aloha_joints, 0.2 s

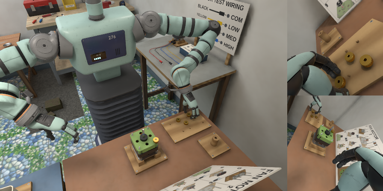R joints 42 86 -27 121 122 -70 3, 423 -252 212, 0 0 -100, 51 86 0, 65, tips 12 1 104, 20 78 105, 5 79 105. L joints 50 79 -76 134 44 -80 120, 395 274 26, -1 0 -100, -99 -17 1, 31, tips 13 -17 104, 20 -61 105, 5 -61 105. Torso joints 244. Base. Camera 833 -146 664, -69 30 -66, 43 90 -5
[0.870, 1.378, -1.331, 2.335, 0.759, -1.402, 2.090, 0.39, 0.013, -0.017, 0.104, 0.020, -0.061, 0.105, 0.005, -0.061, 0.105, 0.731, 1.501, -0.464, 2.116, 2.127, -1.226, 0.049, 0.80, 0.012, 0.001, 0.104, 0.020, 0.078, 0.105, 0.005, 0.079, 0.105, 0.244, 0.000, 0.000, 0.000]

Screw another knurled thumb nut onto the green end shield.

[0.866, 1.376, -1.332, 2.334, 0.752, -1.401, 2.092, 0.39, 0.014, -0.018, 0.104, 0.020, -0.060, 0.105, 0.005, -0.060, 0.105, 0.731, 1.501, -0.464, 2.116, 2.127, -1.226, 0.049, 0.80, 0.012, 0.001, 0.104, 0.020, 0.079, 0.105, 0.005, 0.078, 0.105, 0.244, 0.000, 0.000, 0.000]
